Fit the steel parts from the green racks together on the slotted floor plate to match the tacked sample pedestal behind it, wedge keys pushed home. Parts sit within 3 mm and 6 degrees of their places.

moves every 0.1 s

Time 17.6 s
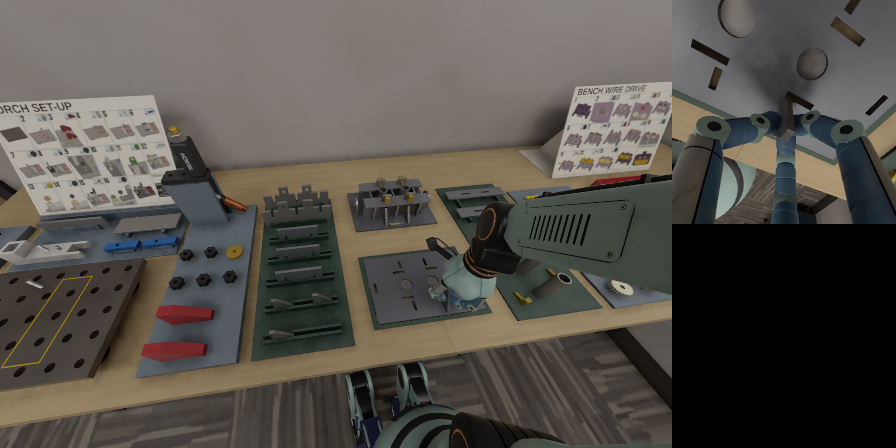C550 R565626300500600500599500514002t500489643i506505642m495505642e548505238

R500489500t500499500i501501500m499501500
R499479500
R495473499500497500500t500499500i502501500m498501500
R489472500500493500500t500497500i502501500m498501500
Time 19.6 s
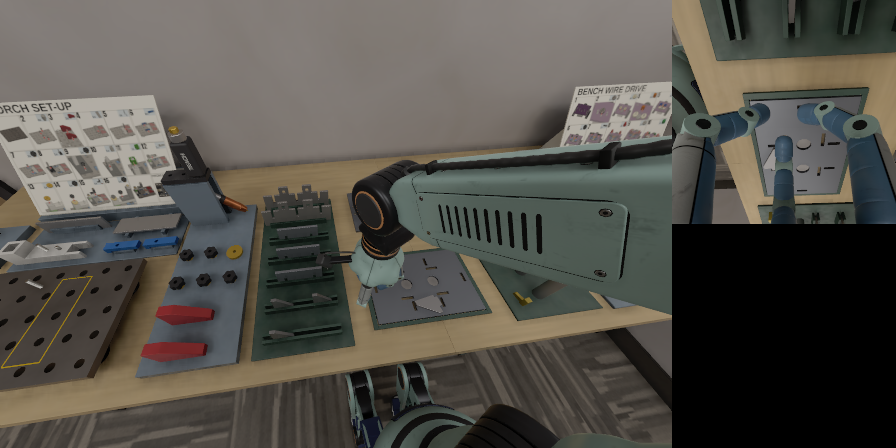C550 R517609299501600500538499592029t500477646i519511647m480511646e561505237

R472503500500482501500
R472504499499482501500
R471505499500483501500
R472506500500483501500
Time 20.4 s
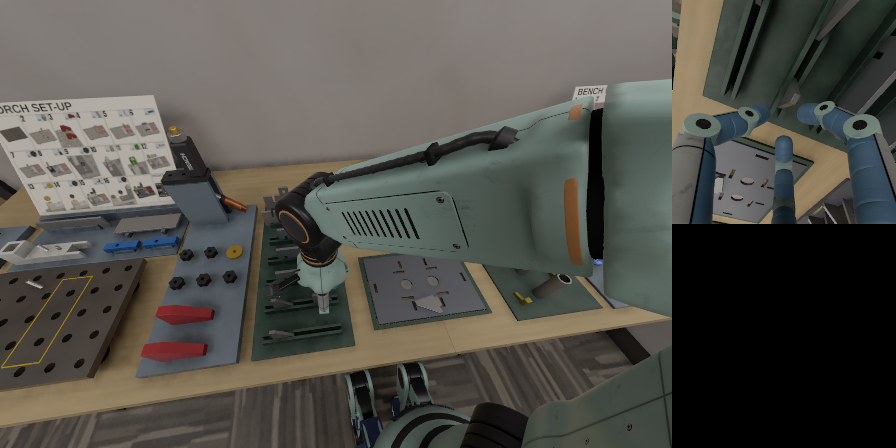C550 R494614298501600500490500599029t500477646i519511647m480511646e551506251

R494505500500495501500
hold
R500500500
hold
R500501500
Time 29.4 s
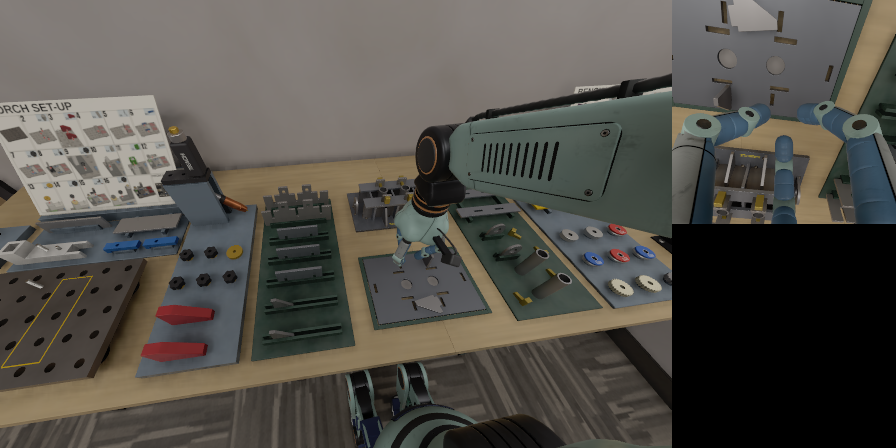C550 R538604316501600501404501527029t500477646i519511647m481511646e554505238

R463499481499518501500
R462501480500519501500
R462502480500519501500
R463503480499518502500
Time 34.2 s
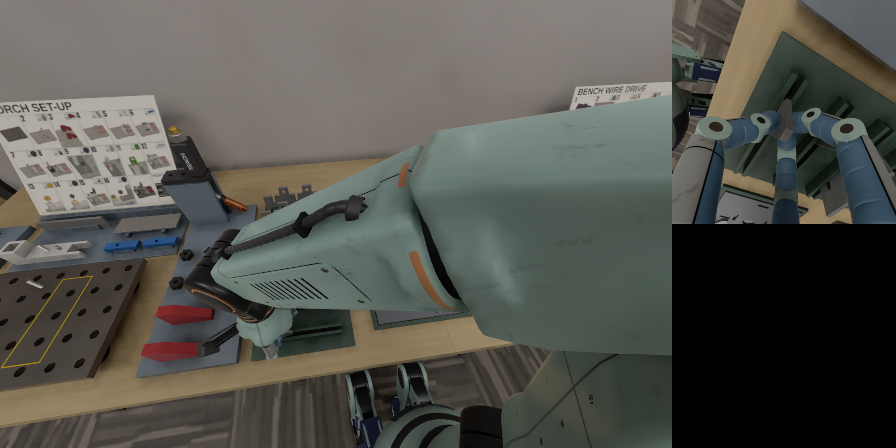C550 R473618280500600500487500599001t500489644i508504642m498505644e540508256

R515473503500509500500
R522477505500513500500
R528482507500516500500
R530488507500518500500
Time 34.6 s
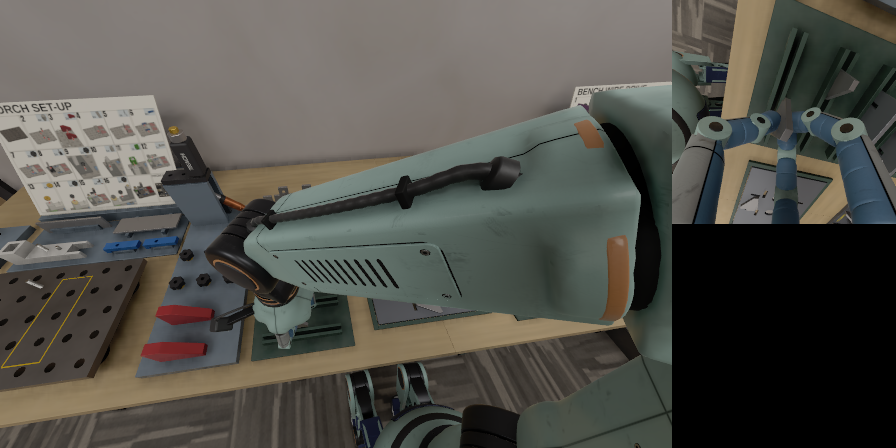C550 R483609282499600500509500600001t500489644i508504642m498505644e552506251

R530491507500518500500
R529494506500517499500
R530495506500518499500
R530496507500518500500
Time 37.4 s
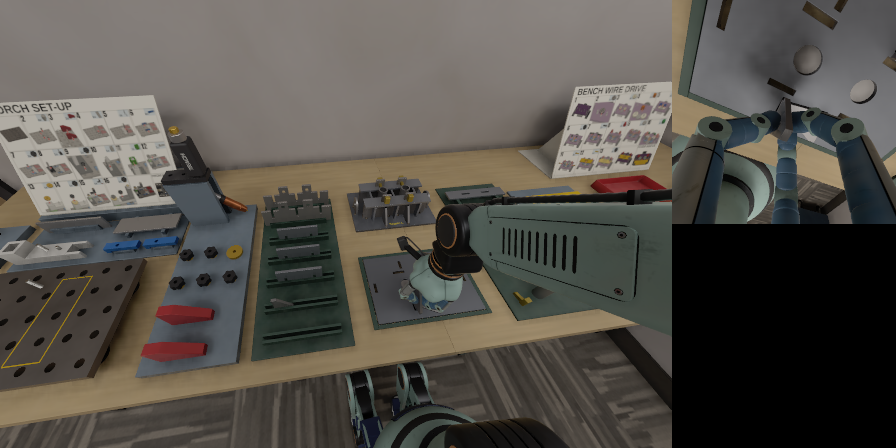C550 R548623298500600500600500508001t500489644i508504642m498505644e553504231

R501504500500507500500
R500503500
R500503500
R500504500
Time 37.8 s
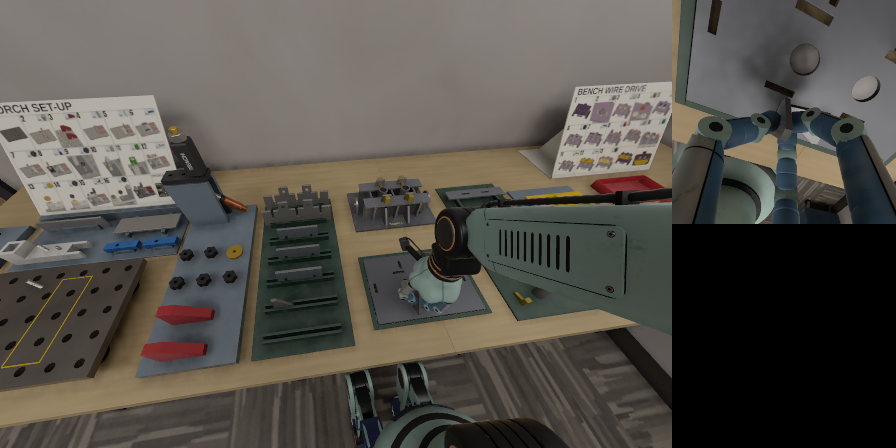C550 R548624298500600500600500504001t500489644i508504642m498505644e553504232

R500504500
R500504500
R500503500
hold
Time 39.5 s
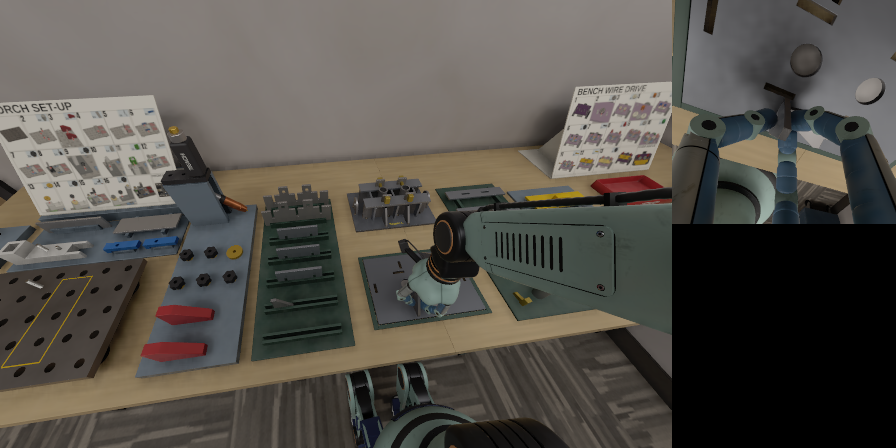C550 R548626297500600500600500504008t500485644i511506643m494507644e553504234

R500482500t500502500
R496473500500498500500t500495501i505503502m489504501
R490469499500495500500t500493502i507504503m488504502
R482471500500490500500t500493502i508505503m489504502
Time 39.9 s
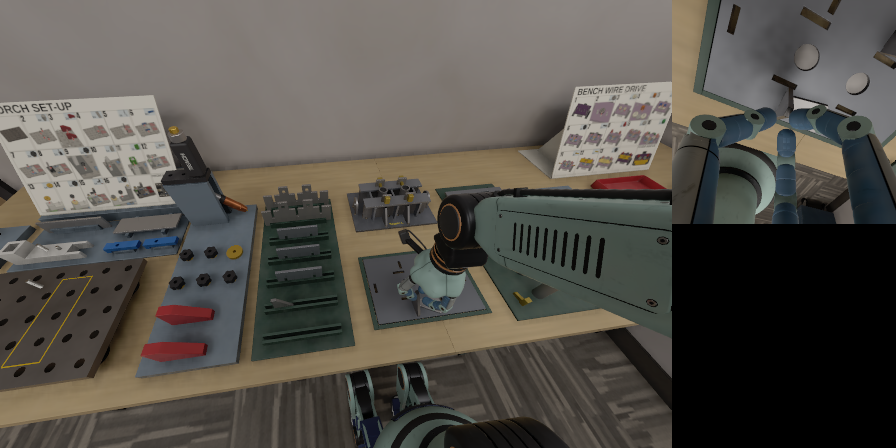C550 R546615297500600500600500507017t500482645i514508644m487510645e554505225

R475479500500485500500t500496501m493502501
R472486500499482500500t500498501
R470491499499482500500i502501501
R469494499500482501500t500499500
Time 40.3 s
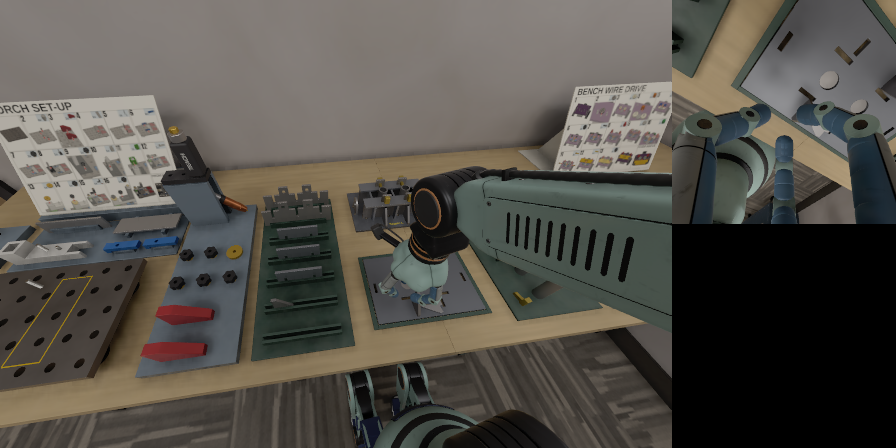C550 R534608297501600500595499532028t500478647i519511646m481512646e560505225

R469496500500482501500
R470497500499482501500
R470498500499481501500
R469500499500481501500
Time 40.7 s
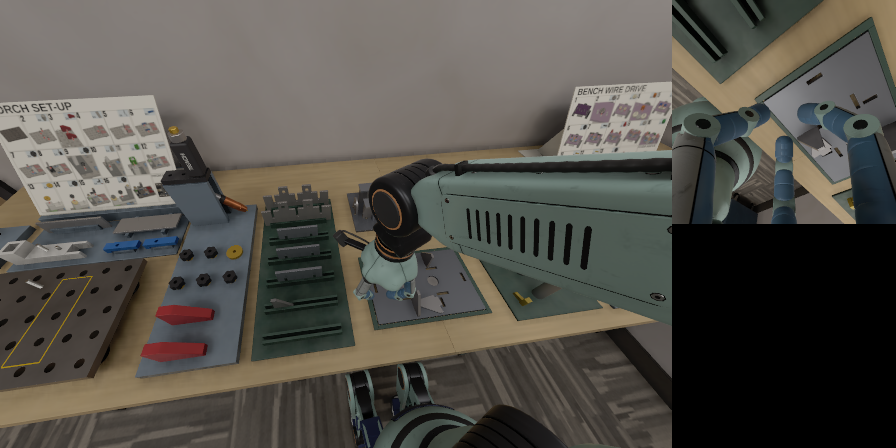C550 R521607297500600500582500557029t500477646i520511646m480512646e563505232

R469501499500481500500
R470501500500482500500
R470501500500482501500
R470502499500482501500
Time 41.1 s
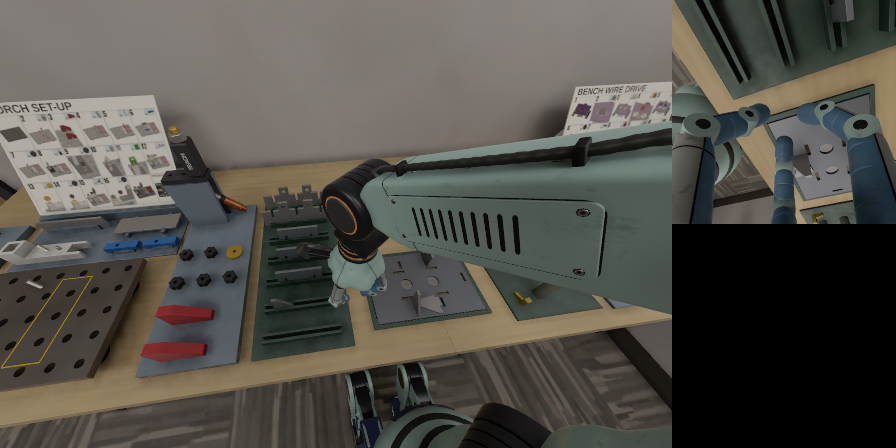C550 R508607297501600501563499578030t500477646i520511646m480512646e561505240

R470503499499482501500
R469503500499481501500
R469504500500481501500
R469504499500482501500
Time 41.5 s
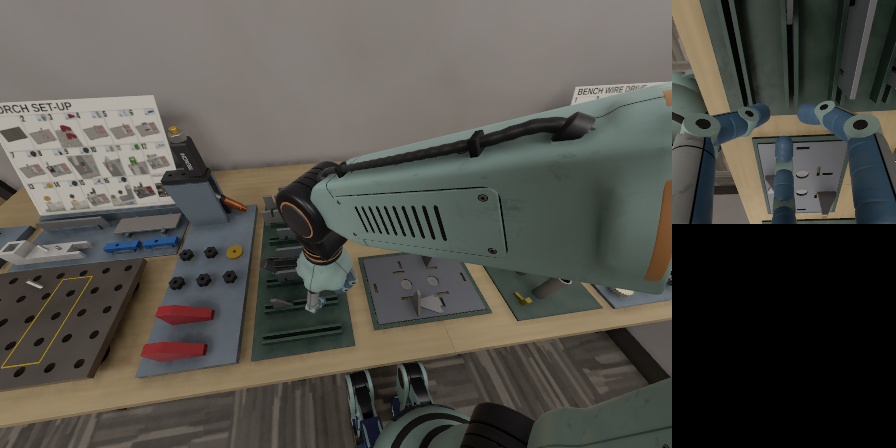C550 R494608296500600500538500592030t500477646i520511646m480512646e555506248

R470505499500482500500
R470506499500481500500
R470506500500481501500
R471506500500482501500
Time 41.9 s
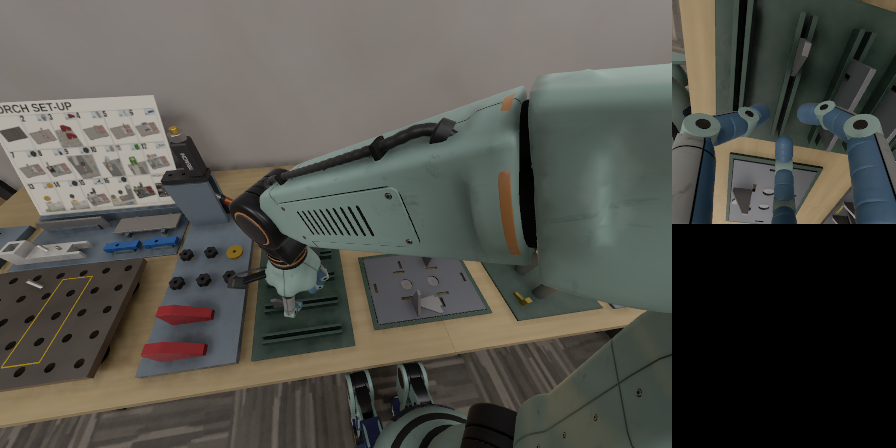C550 R481611296500600500511500599030t500477646i520511646m480512646e546507255

R472508499500483501500
R475509499500485501500
R482509500500489500500
R490507500500494500500
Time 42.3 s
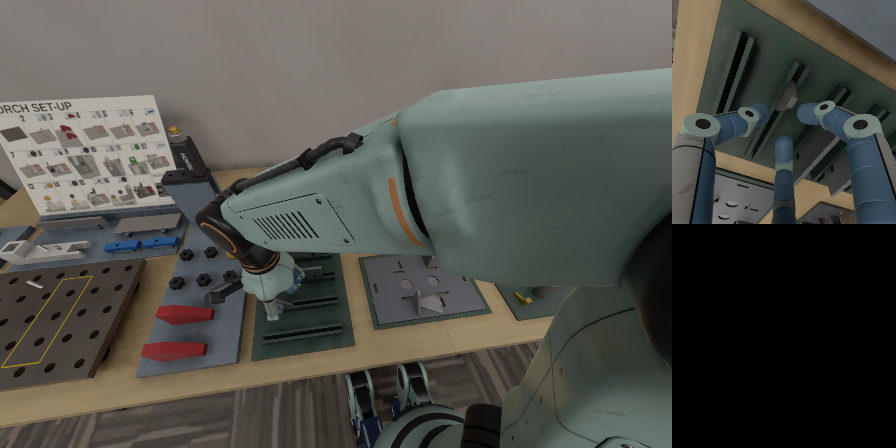C550 R471614295500600500489500599030t500477646i520511646m480512646e538510260

R496503500
R499500500
hold
hold
R500509500500499500500
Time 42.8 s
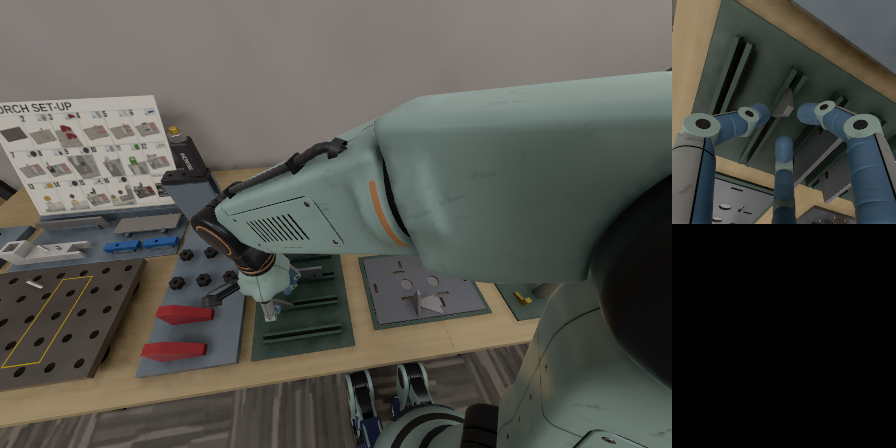C550 R469615295500600500487500599030t500477646i520511646m480512646e537510260

R500518500t500504500i497498500m503498500
R500522500t500506498i491495497m508495497
R500519500t500503500i497499500m503498500
R500511500t500508497i489494495m510494495
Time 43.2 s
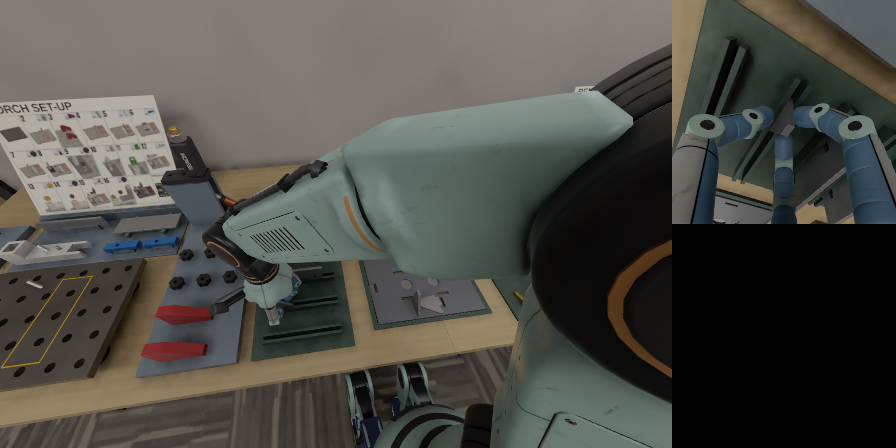C550 R469623295500600500486500599018t500482645i514508645m485509645e533512262

Rt500515493i481489489m519489489
Rt500517491i479488486m521488486
R500500499t500493503i508503504m497501504
Rm495501505
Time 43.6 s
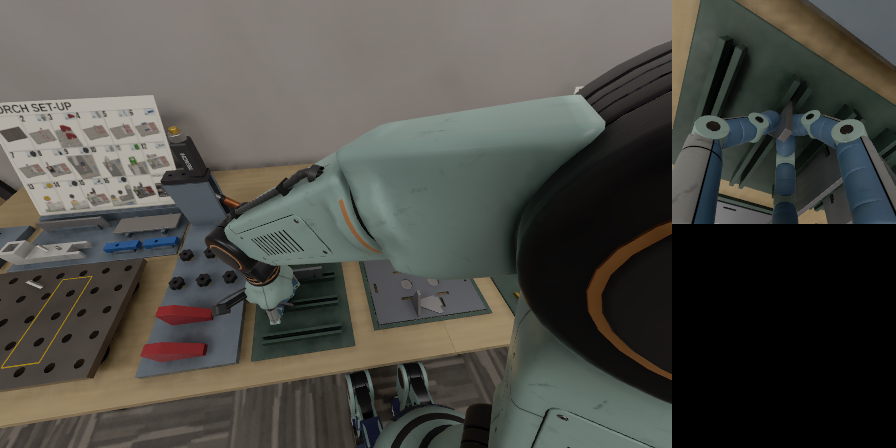C550 R469624296500600500486500599003t500488643i506506642m494506642e533512263

hold
Rm500498502
Rm502497501
Rm503497500
Rm504496500
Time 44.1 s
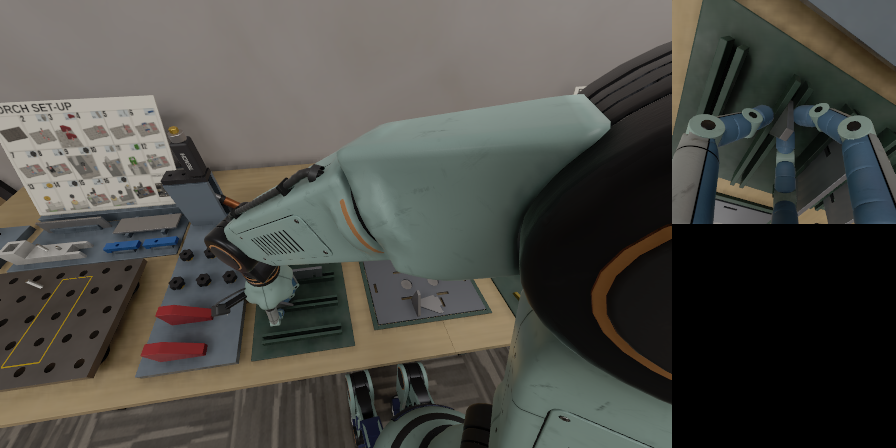C550 R470624295500600500486500599016t500480646i516509647m492507647e533512263

Rm504496499
Rm505495499
Rt500505498i494497497m507494495
Rt500516493i480489488m520487485
Rt500525486i469483477m530480472
Rt500523486i472483476m530480470
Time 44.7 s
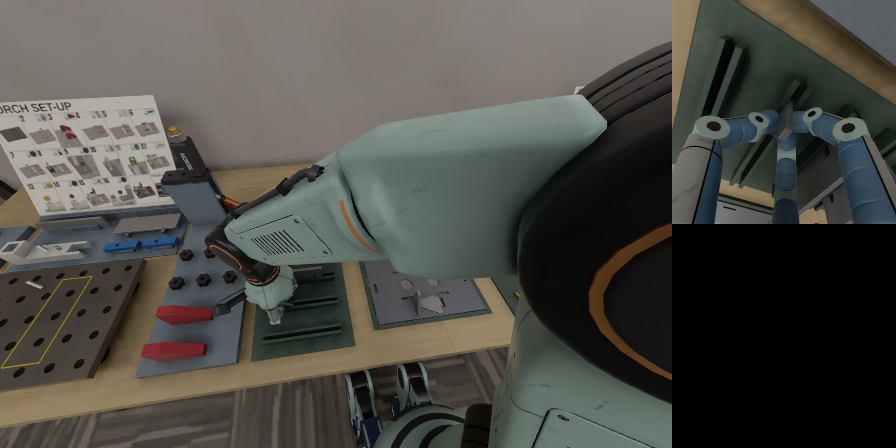C550 R470624295500600500486500599002t500488643i508505643m497505645e533512263

Ri474484478m529480471
R500498499
R500489499
R501478501500499500500
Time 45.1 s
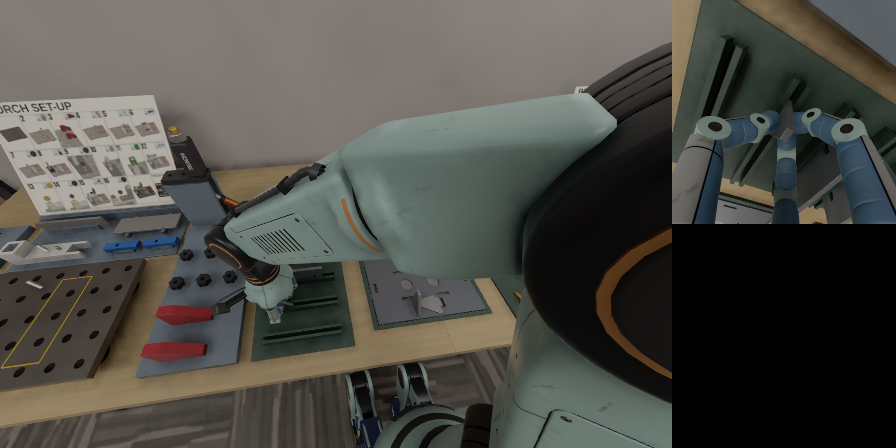C550 R470623296500600500486500599001t500489643i508505642m498505644e534511262

R507472503500496500500
R514472505499491500500
R522477508499487500500
R527483511500484500500
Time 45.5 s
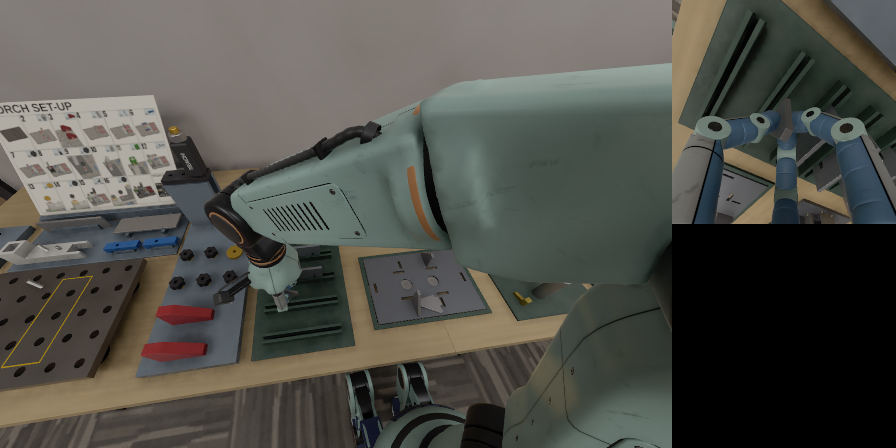C550 R475611298500600500474500597001t500489643i508504642m498504644e541509258

R529488511500483499500
R529491511500482499500
R529494511500482499500
R528495511500483499500
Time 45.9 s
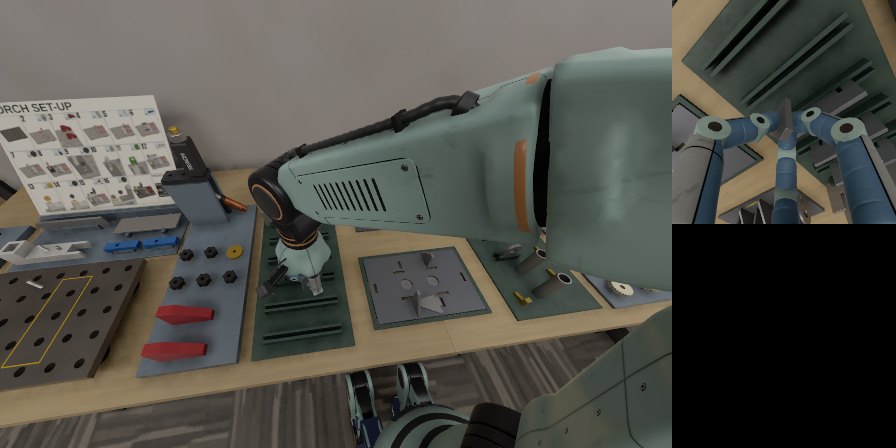C550 R488607303500600500449500586001t500489643i508504642m498504644e549507254

R528496511500483500500
R529498511501482500500
R529499511501482499500
R528499511500482499500
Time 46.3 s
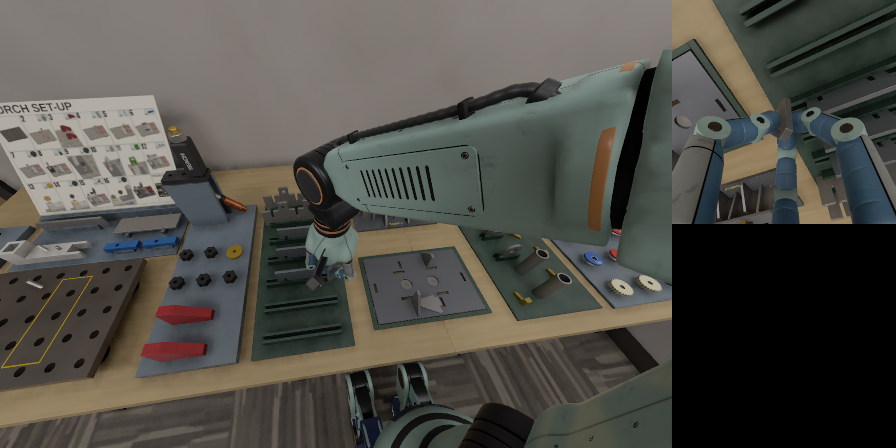C550 R500606308499600500428499570001t500489643i508504642m498504644e553506249

R529500511500482499500
R529501511500483499500
R529502511500482499500
R529503511500482499500
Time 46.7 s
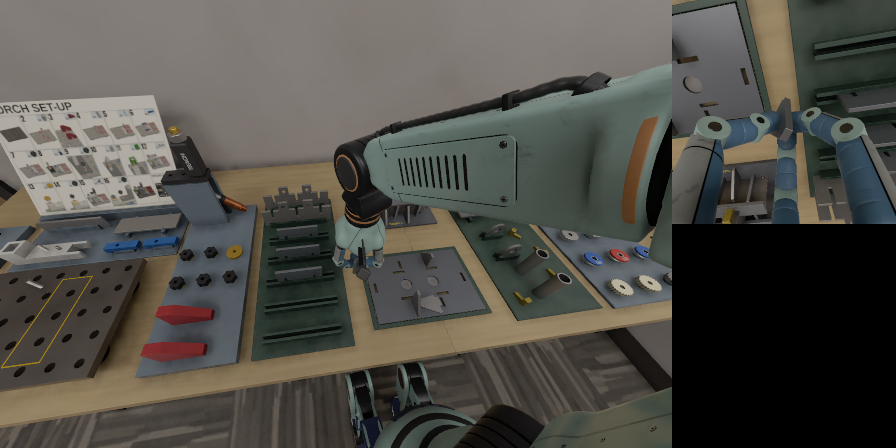C550 R513607313499600500412499548001t500489643i508504642m498504644e554505247

R529504511501482499500
R529505511501482499500
R528506511500483499500
R528507511500483499500
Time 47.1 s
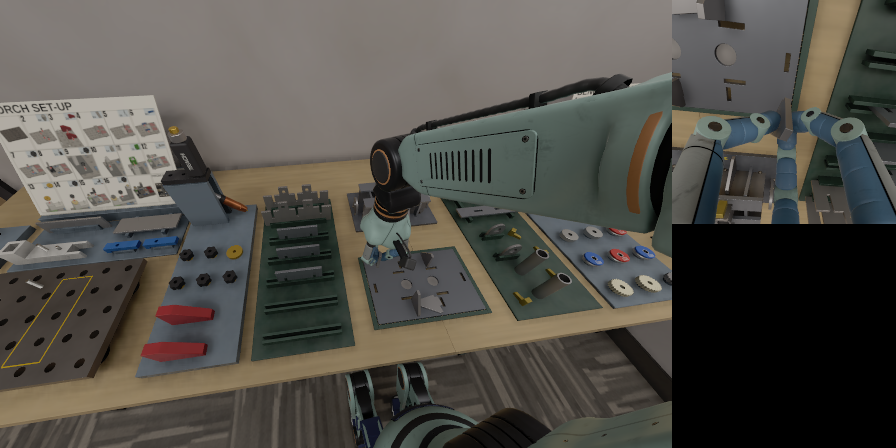C550 R526609318499600500403499523001t500489643i508504642m498504644e553505246

R529510512500482499500
R528512511500482499500
R527517510500483499500
R524520509501486499500
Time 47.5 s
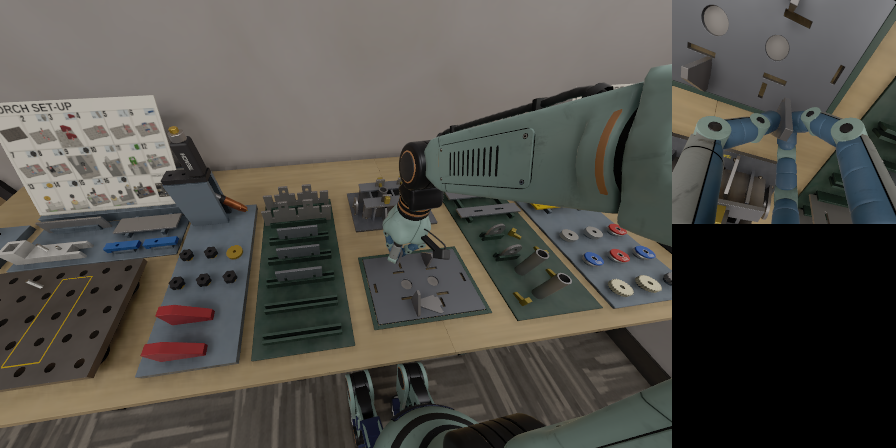C550 R538615323499600499400499496001t500489643i508504642m498504644e551506251

R515522506501491500500
R507520503500495500500
R503512501
hold
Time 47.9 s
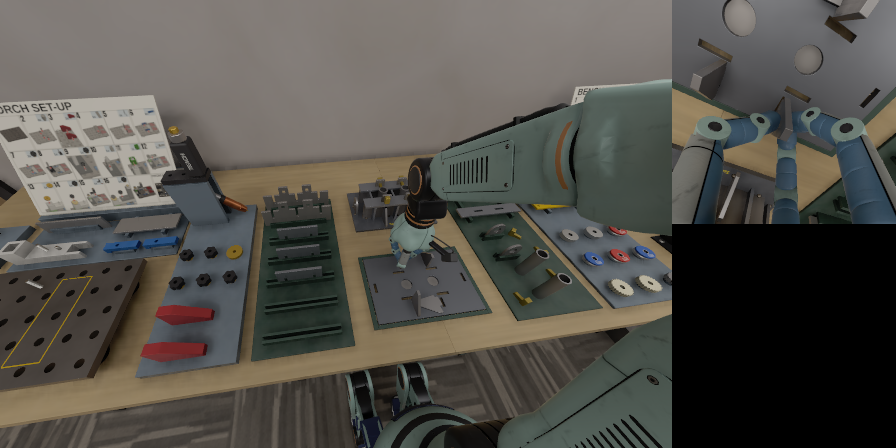C550 R542623325499600500401499487001t500489643i508504642m498504644e551507256

hold
hold
R499502501500505500500
R499503502500509500500
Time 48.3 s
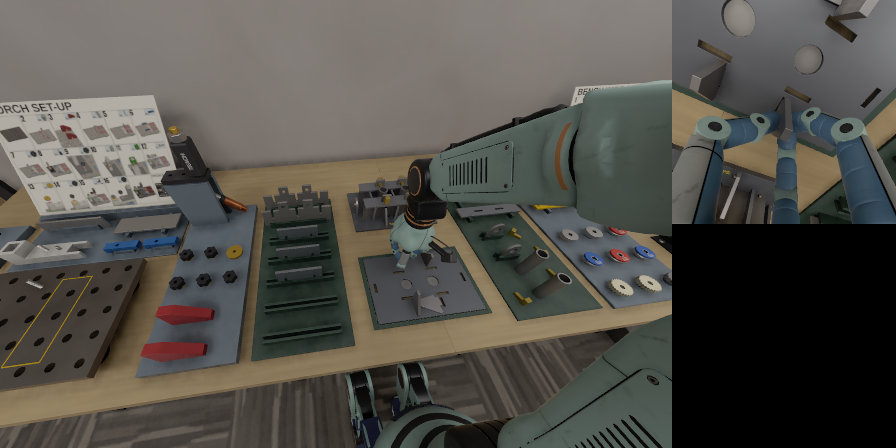C550 R542623325499600500401499490001t500489643i508504642m498504644e551507256

R499503501500507500500
R500503500
R500503500
R500503500
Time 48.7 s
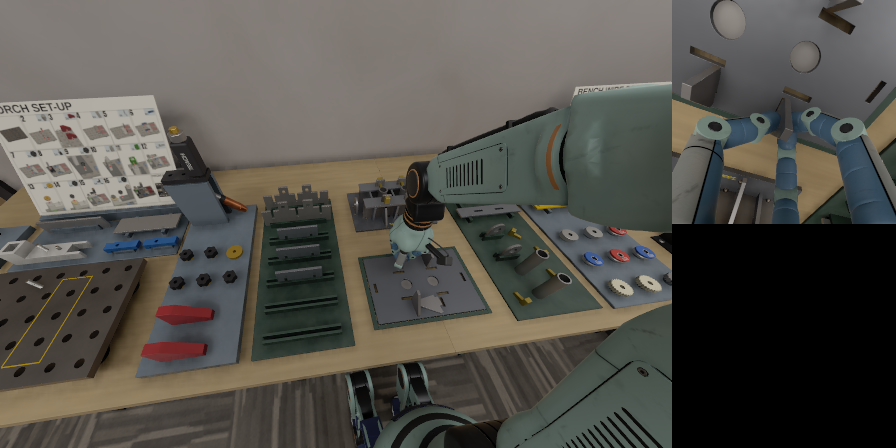C550 R542624325500600500400500496001t500489643i508504642m498504644e551508257

R500503500
R500504500
R500503500
R500502500
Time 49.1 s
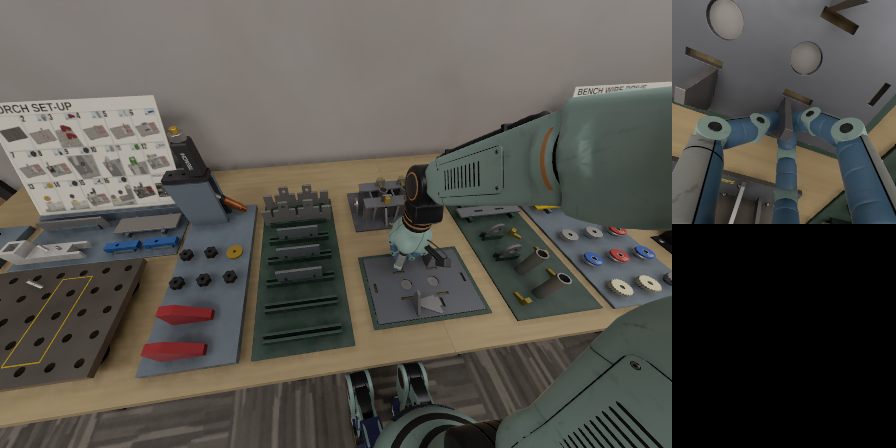C550 R542626325500600500400500496001t500488643i508504642m498504644e550508258

hold
hold
Rt500516491i479489485m522484480
Rt500506497i492496495m508494494
Rt500499500i501500500m499500500
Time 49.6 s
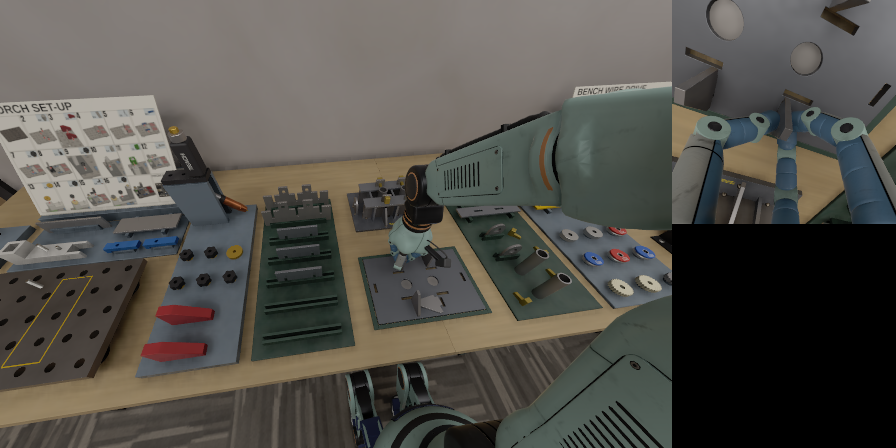C550 R542626325500600500400500496002t500488644i509504643m498505645e550508258

Rt500497500i503501500m497501500
Rt500497500i502501500m497501500
hold
Rt500499500
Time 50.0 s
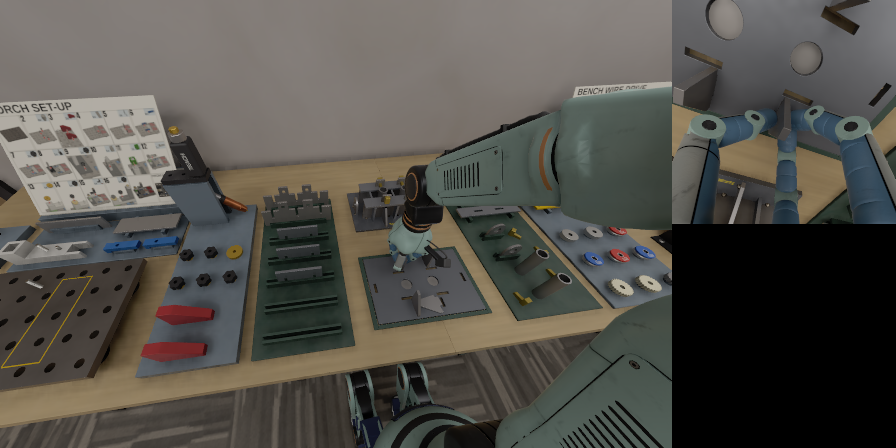C550 R542626325500600500400500496008t500484644i511505643m495506645e550508258

hold
R500498500t500496500i503502500m493503500
R500489500t500496501i506504502m488505501
R499477500t500495502i507505503m488505501
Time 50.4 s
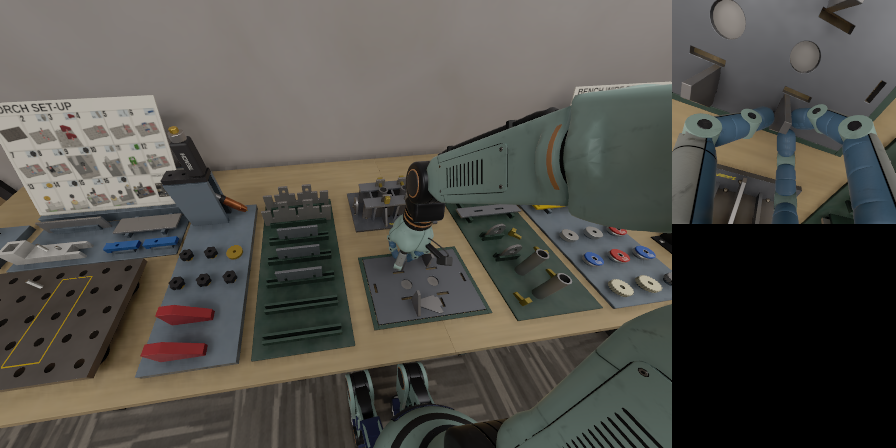C550 R542623325500600500400499496018t500481644i514508644m488509645e551508257

R493466503500504500500i506504503m491503502
R486460507500509500500t500497502
R479463512500513500500m497501501
R473471515500516500500
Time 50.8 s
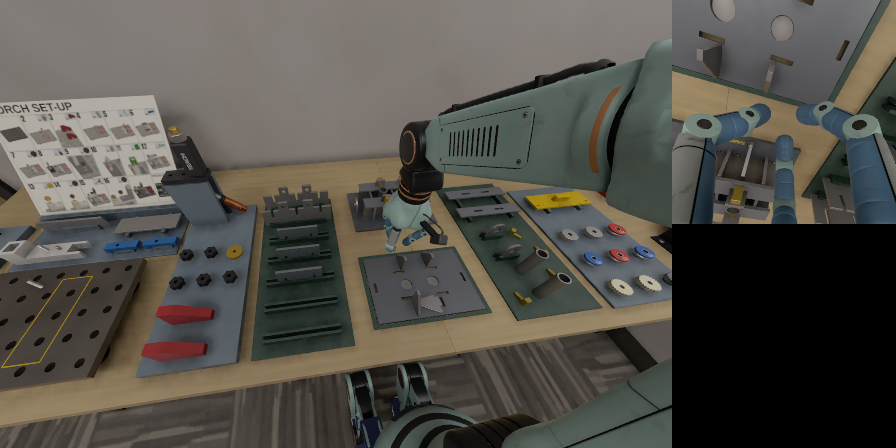C550 R535607329500600500401500511028t500477647i519511646m481511647e551506252

R470480516500518500500i501501500m499500500
R469485516500518500500
R470489515500518501500
R470492516500518501500
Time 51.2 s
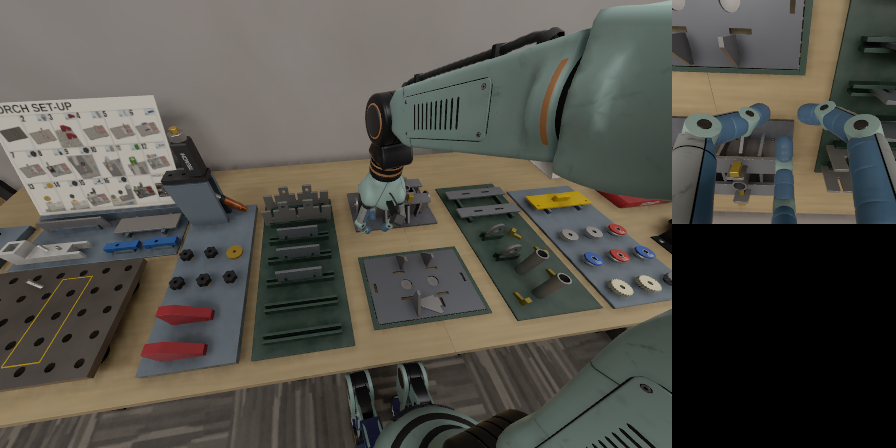C550 R522600335500600500407500538029t500477647i519511646m481511647e549508257

R471494516500517501500
R470496516500518501500
R470497515500518501500
R470498515500518500500
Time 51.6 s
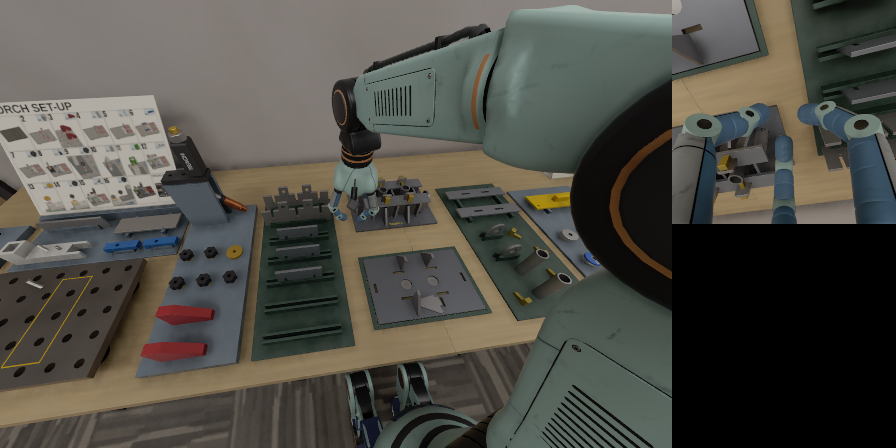C550 R509599342500600500421500561029t500477647i520511646m480511647e545511266

R470499516501518500500
R470500516501518501500
R471501515500517501500
R471502515500517501500
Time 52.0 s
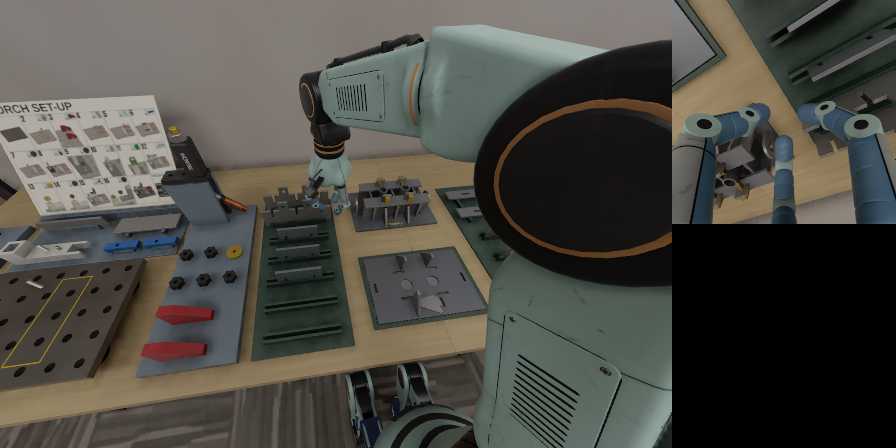C550 R495599349500600500440501580029t500477647i520511646m480511647e538516275

R470503516501518501500
R471504516501518500500
R471505515500518500500
R471506515500517501500
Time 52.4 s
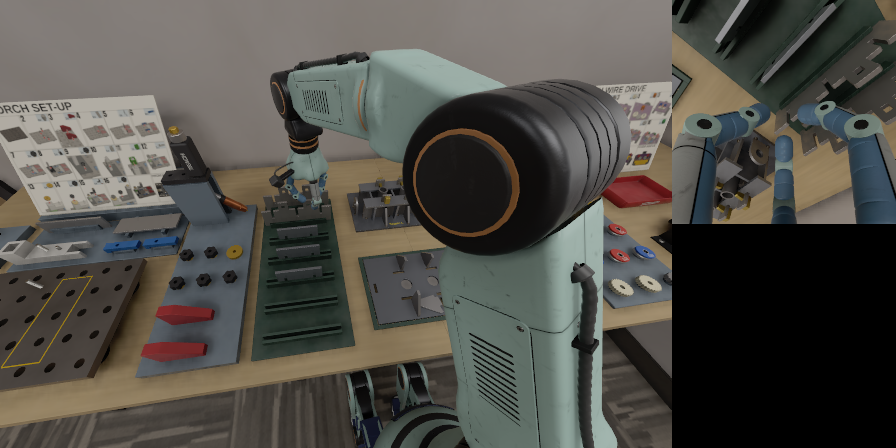C550 R482600356501600499464501593029t500477647i520511646m480511647e530523283

R471507515501517501500
R474508514501516501500
R480508511501512501500
R486508507500508500500
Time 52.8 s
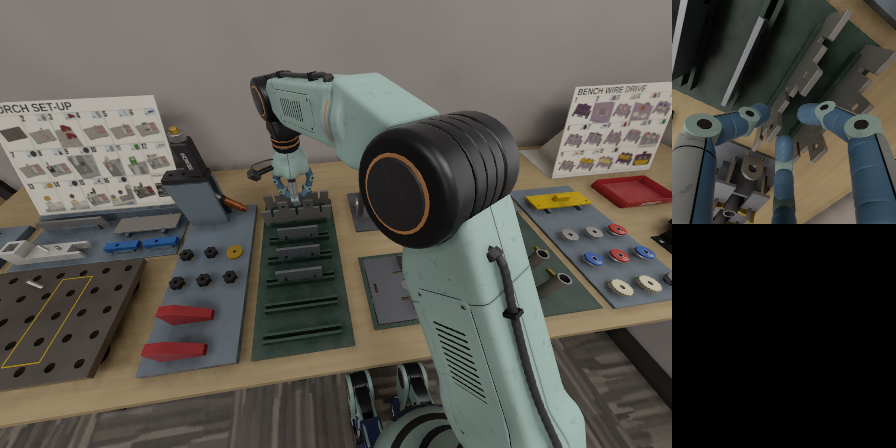C550 R472604361500600500485500599029t500477647i520512646m480511647e523531290

R493505503500504500500
hold
R500500500
hold
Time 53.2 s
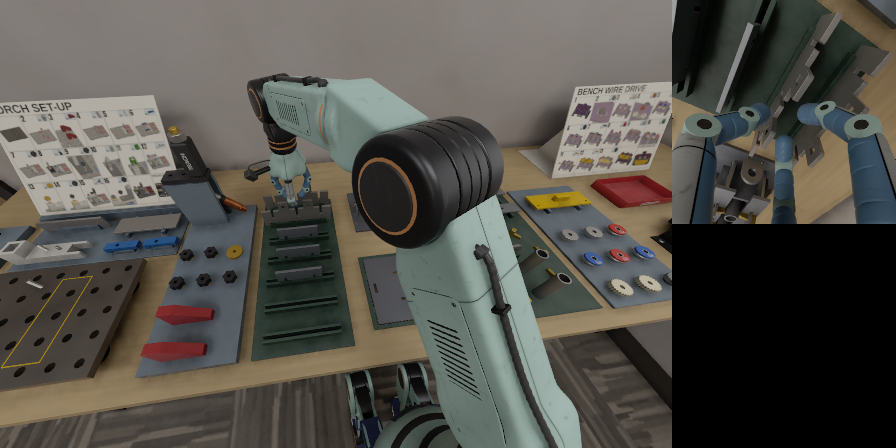C550 R471605362500600500487500599029t500477647i520511646m480511647e521533291

R500501500
R500508500
R499515500
R499519500500499500500
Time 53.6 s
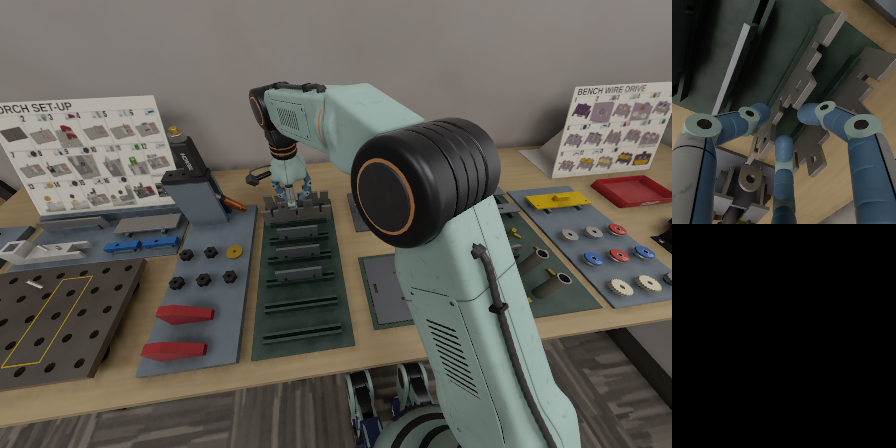C550 R471609362500600500487500599029t500477647i520511646m480511647e521533292

R500520501t500504500i497498501m503498500
R501519500t500507497i493496497m508495496
R500516500t500503500i497498500m503498500
R500510500t500507497i491495496m509495496
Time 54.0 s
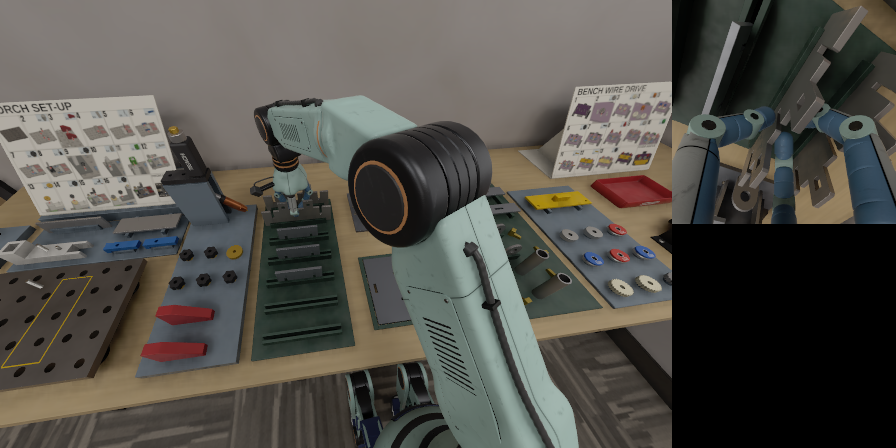C550 R471617362500600500486500599019t500482646i515509645m485508645e520534293

Rt500513494i485491491m515491491
Rt500498501i502501501m498501501
Rm498501504
Ri509504505
